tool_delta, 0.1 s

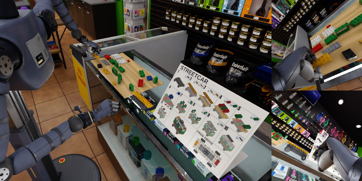R -78 600 695, 77 50 39, 45 -87 23, 0, tips 21 44 80, 18 47 124, 6 43 74, -10 40 66, -22 39 60. L -322 621 1354, 1 100 2, -82 2 -57, 15, tips 17 -25 107, 17 -66 108, 6 -44 69, -9 -41 61, -21 -40 55. Base. Camera 674, 0 58 82, 100 0 0

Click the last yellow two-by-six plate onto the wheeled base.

R500500500t500501500i500500500m500500500r500500500l500500500 L501499497500500500497t500498499i500503499m500500500r500500500l500500500 B500500500
